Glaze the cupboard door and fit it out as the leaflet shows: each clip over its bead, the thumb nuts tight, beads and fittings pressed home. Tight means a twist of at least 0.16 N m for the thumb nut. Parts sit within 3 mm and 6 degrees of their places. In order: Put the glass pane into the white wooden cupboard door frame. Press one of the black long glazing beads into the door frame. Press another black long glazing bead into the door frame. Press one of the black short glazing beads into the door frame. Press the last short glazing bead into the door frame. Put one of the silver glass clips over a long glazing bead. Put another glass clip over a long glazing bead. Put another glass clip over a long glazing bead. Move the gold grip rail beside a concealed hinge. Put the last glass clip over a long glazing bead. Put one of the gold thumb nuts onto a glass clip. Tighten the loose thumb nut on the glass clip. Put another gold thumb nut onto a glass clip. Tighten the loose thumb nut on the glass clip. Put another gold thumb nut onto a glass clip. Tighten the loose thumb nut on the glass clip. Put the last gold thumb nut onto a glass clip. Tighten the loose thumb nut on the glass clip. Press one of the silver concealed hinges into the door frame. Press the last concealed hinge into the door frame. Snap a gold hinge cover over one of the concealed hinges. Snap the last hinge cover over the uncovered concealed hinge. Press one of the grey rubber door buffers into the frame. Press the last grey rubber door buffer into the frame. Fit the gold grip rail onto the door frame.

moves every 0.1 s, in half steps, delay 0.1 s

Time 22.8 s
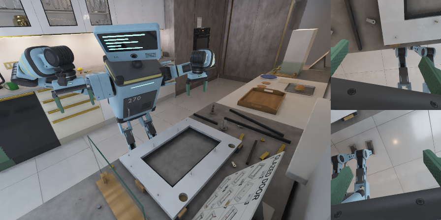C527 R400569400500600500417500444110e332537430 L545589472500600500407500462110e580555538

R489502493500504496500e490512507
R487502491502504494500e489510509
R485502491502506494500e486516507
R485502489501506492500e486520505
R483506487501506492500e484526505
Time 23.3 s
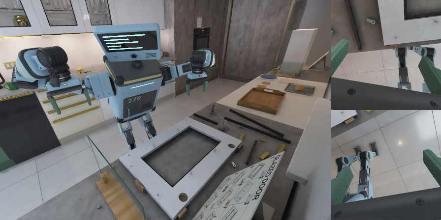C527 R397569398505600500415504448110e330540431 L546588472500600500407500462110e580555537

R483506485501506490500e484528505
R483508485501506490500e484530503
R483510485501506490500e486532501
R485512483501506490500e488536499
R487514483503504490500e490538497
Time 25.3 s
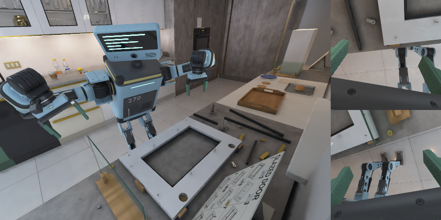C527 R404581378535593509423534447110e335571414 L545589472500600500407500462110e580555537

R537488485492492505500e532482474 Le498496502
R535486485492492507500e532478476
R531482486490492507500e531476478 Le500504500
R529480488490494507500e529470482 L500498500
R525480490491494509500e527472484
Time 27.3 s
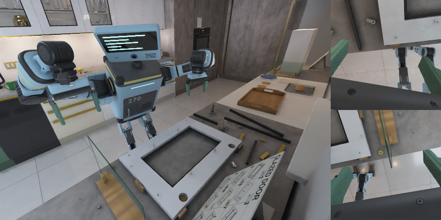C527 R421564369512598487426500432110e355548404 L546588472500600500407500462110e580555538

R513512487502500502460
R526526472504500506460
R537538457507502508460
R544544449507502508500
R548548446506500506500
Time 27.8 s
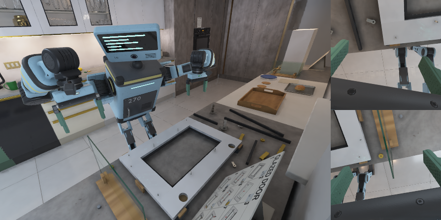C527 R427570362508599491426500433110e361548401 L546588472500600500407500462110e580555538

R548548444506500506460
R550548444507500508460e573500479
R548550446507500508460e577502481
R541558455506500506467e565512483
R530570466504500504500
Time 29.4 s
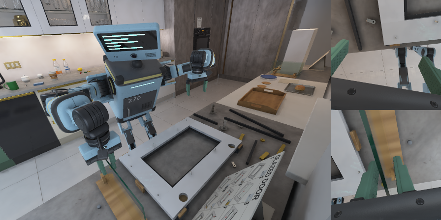C527 R445603343500600500426500433017e386558392 L546588472500600500407500462110e580554538

hold
hold
R500500500
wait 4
R500488500
R500476500
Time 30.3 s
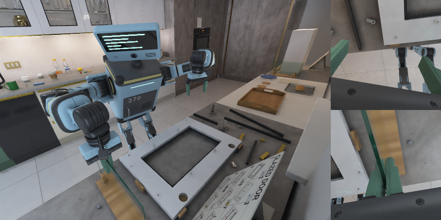C527 R445603343500600500426500433004e386558392 L546588472500600500407500462110e580554538

R500458500
R502448502
R502440502
R500442500
R500448500498500498500
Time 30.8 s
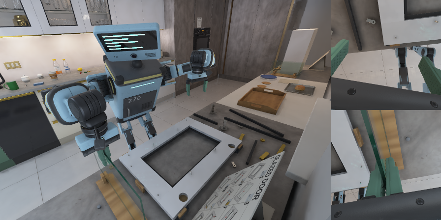C527 R445593343500600501426500433004e388554392 L546588472500600500407500462110e580554538

R500454500
R498462500
R500472502
R500484502
hold
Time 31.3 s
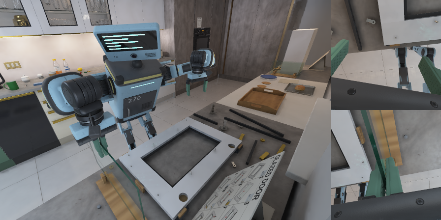C527 R445584343500600500426500433004e390550393 L546588472500600500407500462110e580554538

hold
R509492511500508500500
R518492521498516498500
R528490530498520496500e496490504
R532490534498524496500e500490504
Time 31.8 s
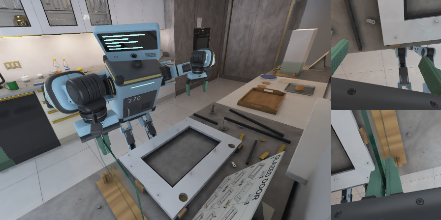C527 R447584345501600499420500439004e390550393 L546589472500600500407500462110e580554538

R537490538498528498500e506490504
R539488535498528496500e506490502
R537488538498526496500e508492501
R535490538498526496500e508492501
R535494538500526498500e508492503
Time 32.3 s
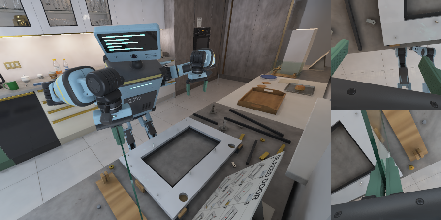C527 R457583355503600497407502462004e390548394 L546589472500600500407500462110e580555538

R535488538498526496500e508488503
R533494540498526496500e506492502
R537494541498528494500e508494501
R539494539497526492500e510492503
R541498537497526492500e512494503
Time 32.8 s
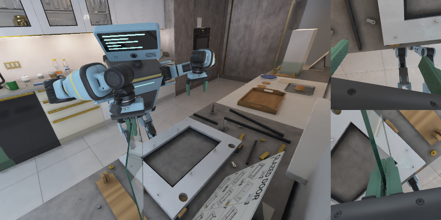C527 R467583365506600494401506489004e393546394 L546589472500600500407500462110e580554538

R541498537497526490500e510494503
R541500539495524490500e510492503
R539502539495524490500e512494501
R541496539497526488500e514492503
R541500537497526488500e516492503
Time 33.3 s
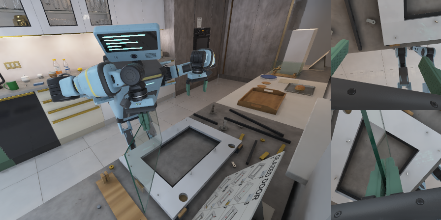C527 R478584375513598489402515514004e396545395 L546588472500600500407500462110e580555538

R541504537495524490500e520492505
R545496539495524488500e523488506
R543500539497524488500e526490506
R543496539495524488500e529488508
R543500537495524488500e531488508
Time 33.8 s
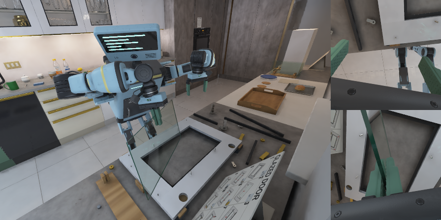C527 R490586385519596482410525537004e402543396 L546588472500600500407500462110e580555538

R545502537495524486500e533490508
R547502539495524486500e535490510
R551510541493522484500e539492511
R557510540493520482500e543492513
R561514540491518483500e547496515
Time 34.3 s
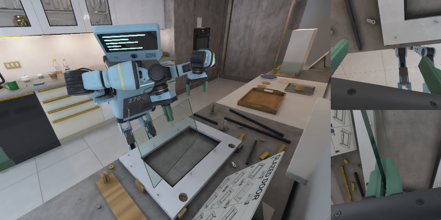C527 R503589396526593473425537555004e411541399 L546589472500600500407500462110e580555538

R561520540491518483500e551500516
R563524538491516481500e553504518
R558524530491514481500e549506519
R535524520493508488500e533508510
R511522507496504494500e514508503
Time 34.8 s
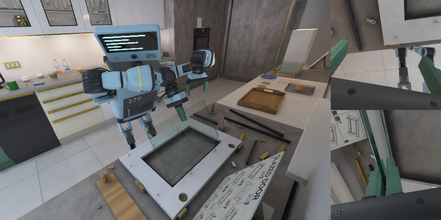C527 R519596405535586462442552563004e425542403 L546589472500600500407500462110e580555538

R498510500e502502500
R496502500e500502500
Re500494502
hold
R500494500
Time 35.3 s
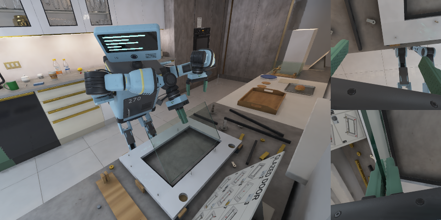C527 R520599405535585461443552564004e427543403 L546588472500600500407500462110e580555538

R500498500
R500498500496500498500
R500498500
R502498502
R502498502
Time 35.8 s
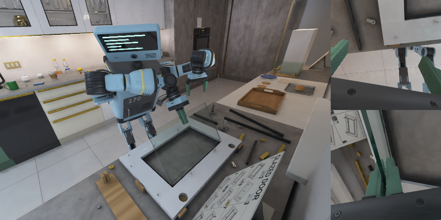C527 R520600405535585461443552563004e427544403 L546589472500600500407500462110e580555538

R500498500
R498498498
R498500498
R500498500
R500498502
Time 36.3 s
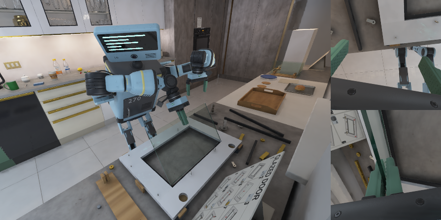C527 R520601405535585461443553563004e428544403 L546589472500600500407500462110e580555538

R500498502
R498500500
R498498500
R500498500
R500498502
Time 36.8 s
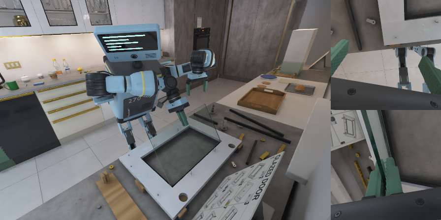C527 R520603404535585461443552563004e428545403 L546589472500600500407500462110e580555538

R500498502
R500498500
R500498500
R500498500
R500498502
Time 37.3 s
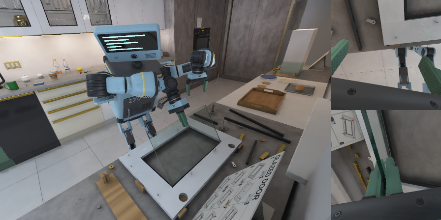C527 R520604404535585461443552563004e428546403 L546589472500600500407500462110e580555538

R500498500
R500498500
R500498500
hold
R500498502
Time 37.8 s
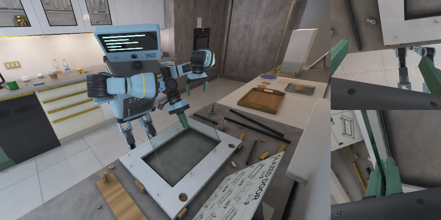C527 R520605404535585461443552563004e428546403 L546589472500600500407500462110e580555538

R500498500
R498498500
R498498500
hold
hold
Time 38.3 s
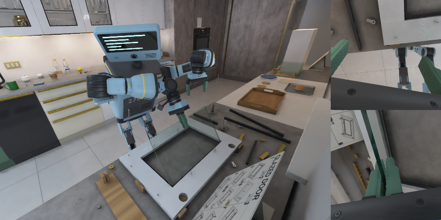C527 R520606404536585461443553563004e428547402 L546588472500600500407500462110e580555538

R502498500
R502496498
R504496498
hold
R502498498
R502502498500500500514
